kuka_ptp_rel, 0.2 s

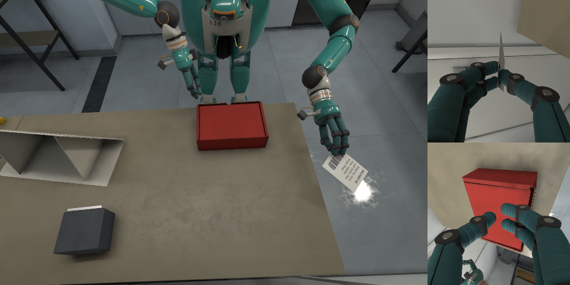R joints 100 67 -95 122 72 -51 -99, 467 -124 969, 39 25 -88, -91 1 -41, 6, tips 0 -12 145, 12 11 147, -12 11 147. L joints 49 46 -42 88 -6 -50 72, 705 276 960, 96 11 -28, -27 -3 -96, 0, tips 0 7 144, 12 -7 146, -12 -4 146. Torso joints 484. Base. Camera 980 -56 1491, -51 -2 -86, 3 100 -4

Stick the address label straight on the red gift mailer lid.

R: PTP_REL {A1 0.03, A2 0.05, A3 0.02, A4 0.15, A5 -0.08, A6 -0.06, A7 0.13}
L: PTP_REL {A1 -0.07, A2 0.08, A3 0.03, A4 0.19, A5 -0.01, A6 -0.08, A7 0.02}
SET_base({forward -0.4, left -0.2, turn_left 0.54})
